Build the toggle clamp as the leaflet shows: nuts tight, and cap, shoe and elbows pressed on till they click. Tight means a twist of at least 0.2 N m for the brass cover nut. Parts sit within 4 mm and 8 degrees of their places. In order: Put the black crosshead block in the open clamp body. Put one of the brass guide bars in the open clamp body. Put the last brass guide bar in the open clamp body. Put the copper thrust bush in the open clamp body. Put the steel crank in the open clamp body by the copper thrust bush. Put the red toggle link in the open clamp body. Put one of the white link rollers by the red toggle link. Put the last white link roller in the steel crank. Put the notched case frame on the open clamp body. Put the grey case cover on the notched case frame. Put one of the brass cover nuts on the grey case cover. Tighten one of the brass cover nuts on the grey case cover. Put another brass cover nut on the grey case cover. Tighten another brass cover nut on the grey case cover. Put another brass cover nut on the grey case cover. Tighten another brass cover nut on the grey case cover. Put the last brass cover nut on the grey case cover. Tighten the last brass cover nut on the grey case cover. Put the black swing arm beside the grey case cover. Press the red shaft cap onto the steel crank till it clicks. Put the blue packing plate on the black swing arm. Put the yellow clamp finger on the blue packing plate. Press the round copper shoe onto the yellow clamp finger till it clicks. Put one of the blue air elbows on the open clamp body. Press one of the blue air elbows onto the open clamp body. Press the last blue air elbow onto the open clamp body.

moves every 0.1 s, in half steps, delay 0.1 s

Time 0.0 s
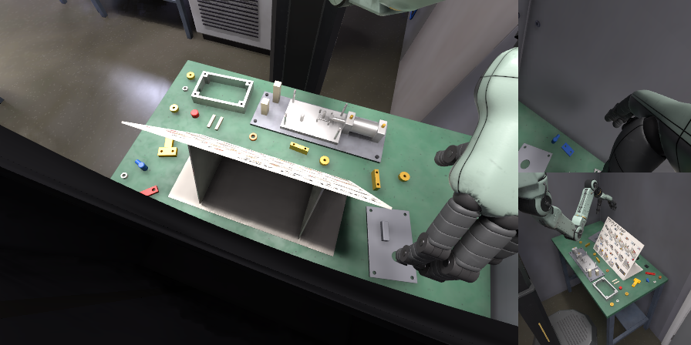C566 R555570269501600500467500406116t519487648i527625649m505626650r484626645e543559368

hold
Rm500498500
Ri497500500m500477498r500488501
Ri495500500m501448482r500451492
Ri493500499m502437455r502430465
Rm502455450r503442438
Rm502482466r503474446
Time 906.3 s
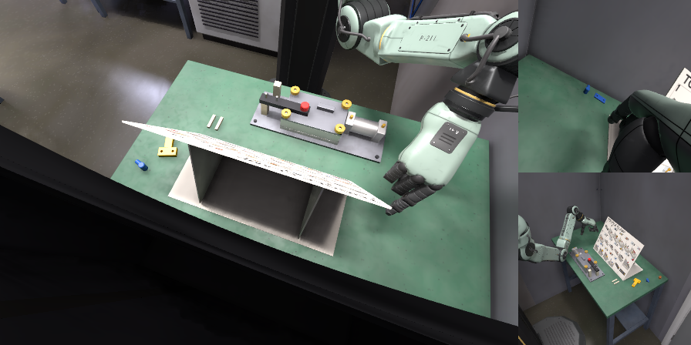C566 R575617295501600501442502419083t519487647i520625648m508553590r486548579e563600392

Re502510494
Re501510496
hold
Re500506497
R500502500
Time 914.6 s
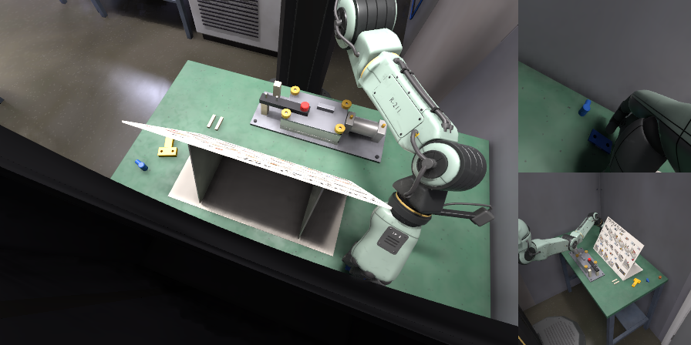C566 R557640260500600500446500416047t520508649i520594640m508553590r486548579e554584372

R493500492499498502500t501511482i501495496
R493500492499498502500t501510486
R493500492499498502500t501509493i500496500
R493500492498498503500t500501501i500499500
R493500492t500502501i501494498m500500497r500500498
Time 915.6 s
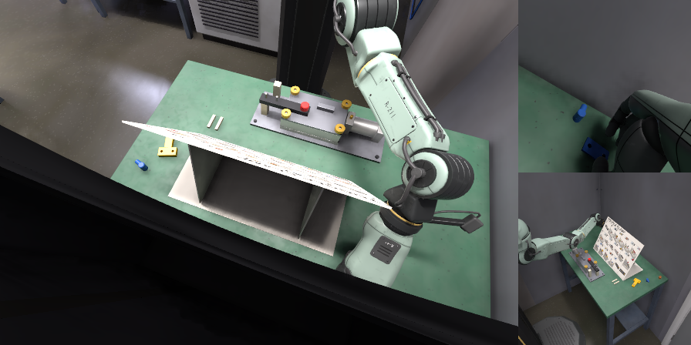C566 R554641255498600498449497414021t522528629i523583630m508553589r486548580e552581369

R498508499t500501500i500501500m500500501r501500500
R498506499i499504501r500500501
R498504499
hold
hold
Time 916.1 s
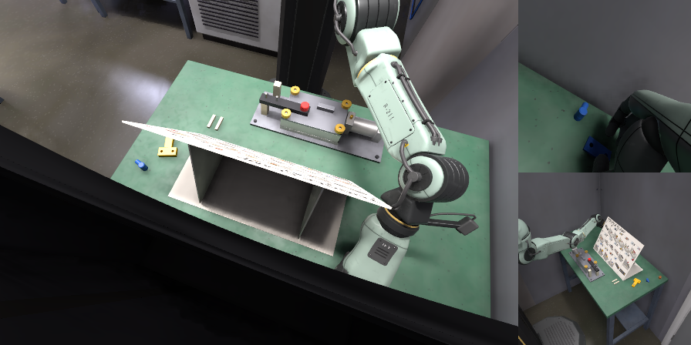C566 R553643255498600498449497414019t522530628i523583630m508553590r487548579e552580369

R500500500
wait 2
R500502500
R500504500
R500508500
R500510500
R500512503499500502500
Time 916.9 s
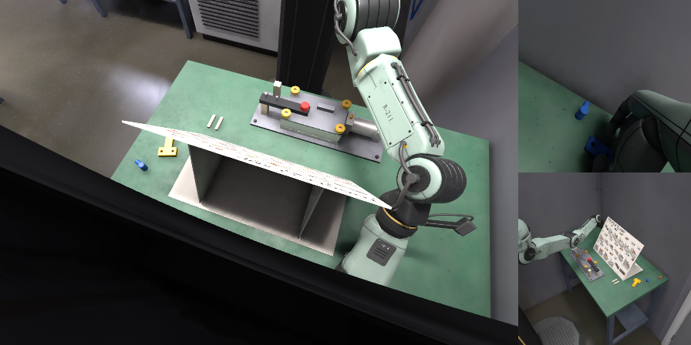C566 R553644255498600498449497414019t522530628i523583630m508553590r486548579e552579368

R500510503
R500510500
R500508500
hold
R500502500
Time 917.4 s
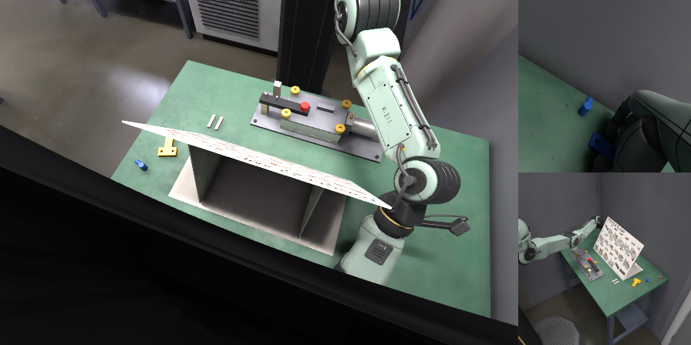C566 R553647255497600498449496414019t522530628i523583630m508553590r486548579e553579369

hold
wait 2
Rt500503500i500497500
Rt500505500i500496500
Ri500496500
Ri501496501
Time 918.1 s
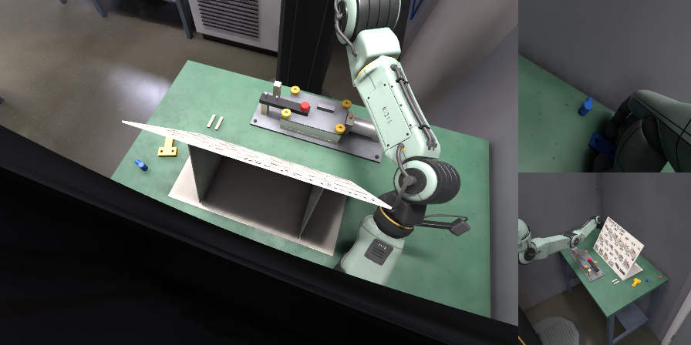C566 R553647255497600498449496414016t522532628i523580630m508553590r486548579e553579368

Ri501496501
Rt500501500i501495500
Rt500502500i500495500
Rt500503500i500495500
Rt500499500i500499500
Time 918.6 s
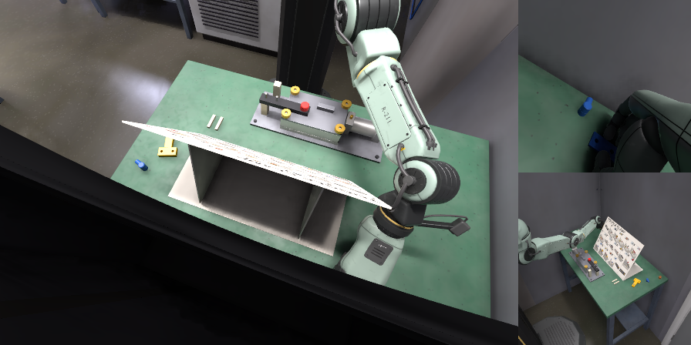C566 R553647255497600497449496414009t522536628i524574631m508553590r486548579e553579368

Rt500502499i500498499m500500497r500500498
R500498500i500497498m500500496r500500496
R500494500t500504499
R500490500i501496499m500500496r500500496
R500486500m500500496r500500497
R500482500m500500496r500500497
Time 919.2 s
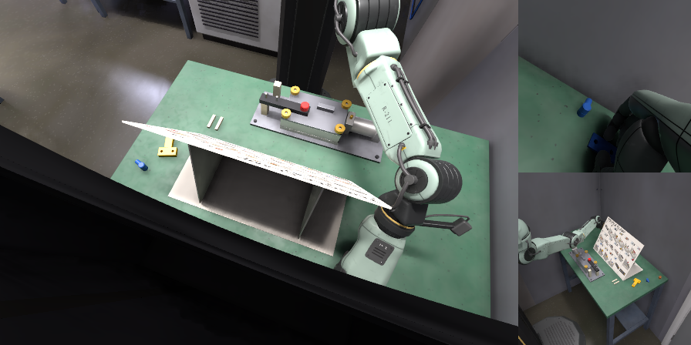C566 R553646255497600498449496414009t522536629i524574631m508553585r486548575e553580369

R500482500m500500496r500501497
R500482500
R500482500i500496498m500501497r500501498
R500486500
R500490500r500501498
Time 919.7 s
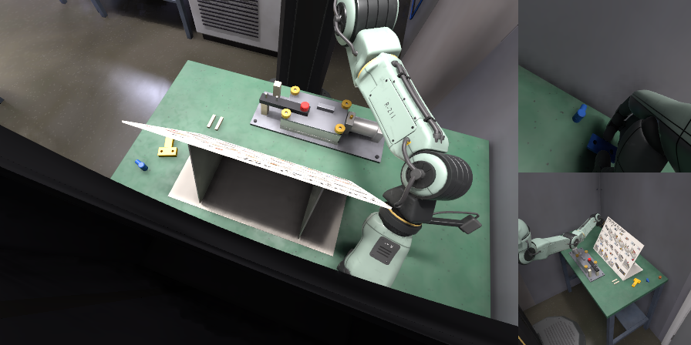C566 R553641255497600497449496414009t522536629i524573631m508553579r486550571e552581369

R500494500
hold
hold
R504498505
R510498510
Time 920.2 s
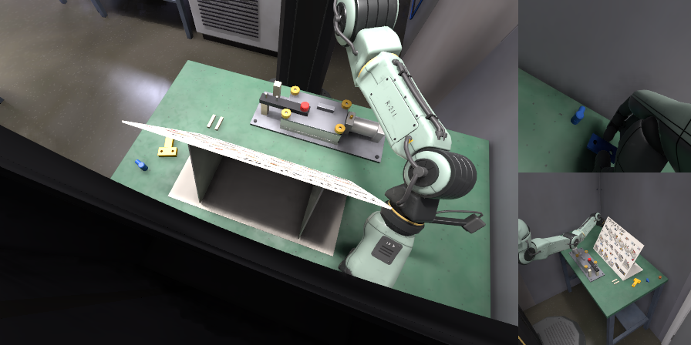C566 R553639255497600498449496414009t522536629i524573631m508554578r486551569e552581369

R520496517
R526492525
R529494534
R530494540
R530496547500498500500
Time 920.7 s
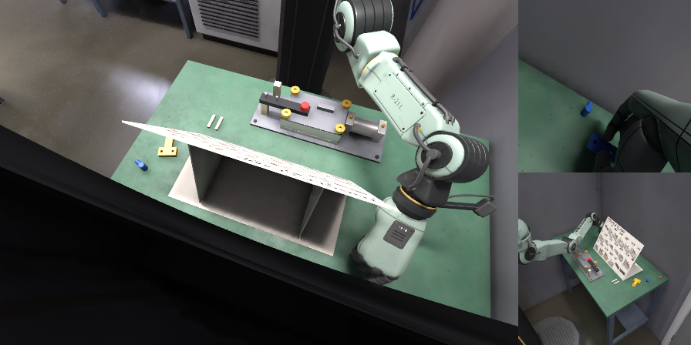C566 R560638262497600497449496414009t522536629i524573631m508554578r486551569e555588374

R527496555
R525498561501498498500
R523498562
R523498562502498501500
R525498564502496501500
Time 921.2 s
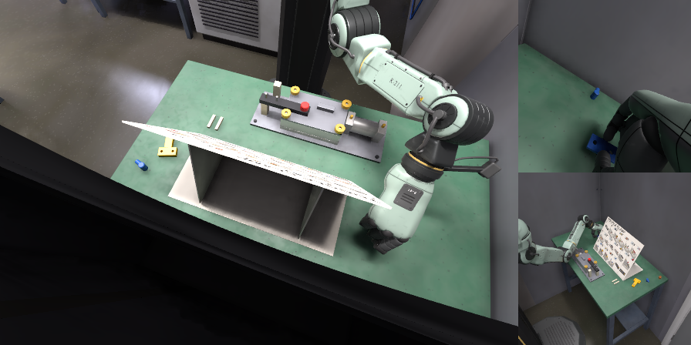C566 R567637278497600496451495413009t522536629i524573631m508554578r486551569e557603387

R525498566
R524498565503498500500
R522498561503498500500
R519498552503498500500
R514500538
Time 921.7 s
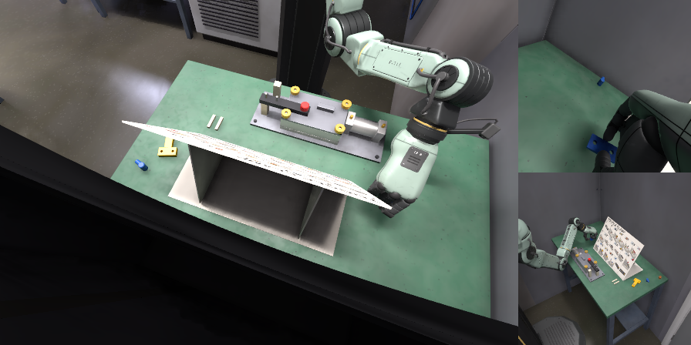C566 R574636296498600496453496412009t522536629i524573631m508554578r486551569e558613400

R509500524
R504500511500498500500
hold
hold
hold
